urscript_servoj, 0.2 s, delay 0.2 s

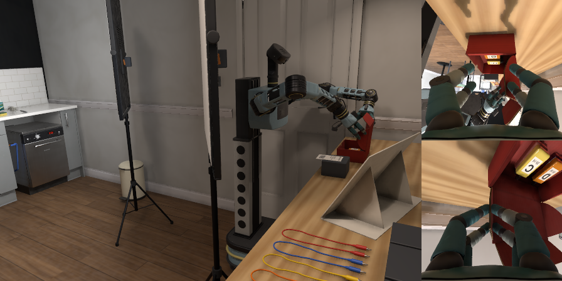R joints 120 32 -122 114 66 -44 -18, 545 -38 977, 60 29 -75, -41 91 2, 0, tips 19 -8 130, 19 4 130, -19 6 128, -19 -6 129. L joints 93 57 -97 73 -42 82 5, 521 236 967, -11 -70 -70, 99 -13 -3, 57, tips 18 37 131, 19 -36 131, -19 -37 131, -19 37 131. Torso joints 651. Base. Camera 710 -1806 1392, -50 83 -25, 86 51 -4
servoj([2.0958, 0.5646, -2.1240, 1.9863, 1.1469, -0.7712, -0.3082]) # right
rq_move(255) # right
set_thumb([0.019, -0.008, 0.130]) # right
set_index([0.019, 0.004, 0.130]) # right
set_middle([-0.019, 0.006, 0.128]) # right
set_ring([-0.019, -0.006, 0.129]) # right
servoj([1.6221, 0.9862, -1.6987, 1.2796, -0.7290, 1.4254, 0.0856]) # left
rq_move(125) # left
set_thumb([0.018, 0.037, 0.131]) # left
set_index([0.019, -0.036, 0.131]) # left
set_middle([-0.019, -0.037, 0.131]) # left
set_ring([-0.019, 0.037, 0.131]) # left
set_torso([0.651])
set_base([0.000, 0.000, 0.0000])

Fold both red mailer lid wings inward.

servoj([2.1011, 0.3943, -2.0871, 1.9536, 1.1251, -1.0166, 0.0472]) # right
set_thumb([0.018, 0.017, 0.115]) # right
set_index([0.019, -0.031, 0.101]) # right
set_middle([-0.019, -0.026, 0.104]) # right
set_ring([-0.019, 0.024, 0.108]) # right
servoj([1.6270, 1.0131, -1.6984, 1.3655, -0.7369, 1.3855, 0.1285]) # left
rq_move(124) # left
set_index([0.019, -0.037, 0.131]) # left
set_ring([-0.019, 0.038, 0.131]) # left
